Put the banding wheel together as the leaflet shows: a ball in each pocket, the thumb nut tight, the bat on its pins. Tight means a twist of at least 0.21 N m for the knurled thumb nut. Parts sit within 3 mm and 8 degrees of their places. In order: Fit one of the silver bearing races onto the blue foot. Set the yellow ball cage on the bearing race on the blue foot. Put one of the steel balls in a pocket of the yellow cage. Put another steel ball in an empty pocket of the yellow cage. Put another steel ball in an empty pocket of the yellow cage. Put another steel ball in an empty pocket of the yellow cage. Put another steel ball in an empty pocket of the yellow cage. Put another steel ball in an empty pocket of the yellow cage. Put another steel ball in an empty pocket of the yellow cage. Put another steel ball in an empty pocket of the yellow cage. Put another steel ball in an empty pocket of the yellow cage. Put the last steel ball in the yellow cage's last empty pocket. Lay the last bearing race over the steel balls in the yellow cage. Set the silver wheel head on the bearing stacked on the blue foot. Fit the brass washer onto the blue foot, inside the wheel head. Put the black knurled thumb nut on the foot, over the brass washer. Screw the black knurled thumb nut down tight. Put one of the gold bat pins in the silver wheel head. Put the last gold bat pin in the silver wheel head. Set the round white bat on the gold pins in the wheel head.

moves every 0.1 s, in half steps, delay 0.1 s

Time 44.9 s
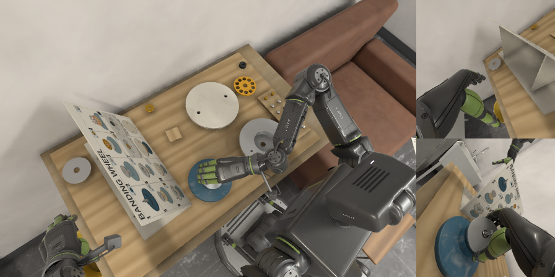C566 R523707302457588521413467463088t515495624i522599625m504598625r487594622l472594607e600659368 L438674251500600500563500422096t515512623i521394624m504394625r487393622l472396602e494673194

R495490503487504472500r500497500
R495488503484502471500
R495488503484502471500
R495488505484504471500
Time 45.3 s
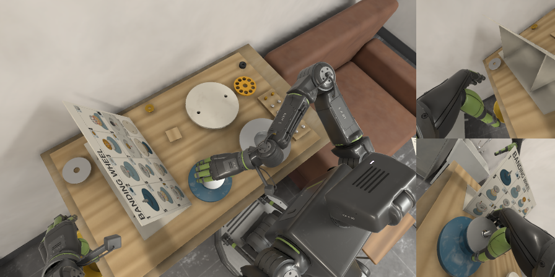C566 R522706302477597511407482468088t517495624i521599625m504597625r487593622l472594607e601655367 L438674251500600500563500422096t515512623i521394624m504394625r487393622l472396602e494673194

R495488503485504473500t498529501r501497500
R497490503488502476500
R499492502491502482500
R502496500493500489500
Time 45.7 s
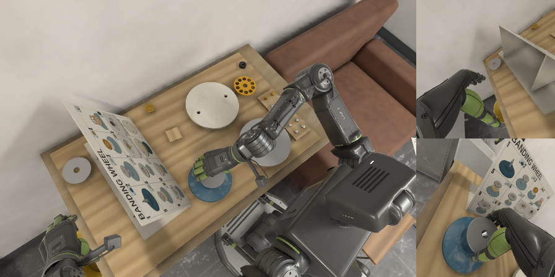C566 R522705302499600501404499472088t515496624i521599625m504597625r487593622l472594607e598657366 L437674251500600500563500422096t515512623i521394624m504394625r487393622l472396602e494673194

hold
hold
hold
hold
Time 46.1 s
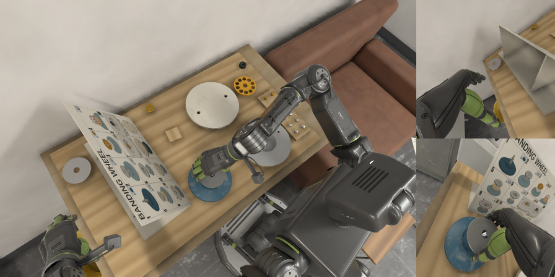C566 R522705302500600499404500471088t515496624i521599625m504597625r487593622l472594607e598657366 L438674251500600500563500422096t515512623i521394624m504394625r487393622l472396602e494673194

hold
R502500501
R504502501
R504504499
R504506499
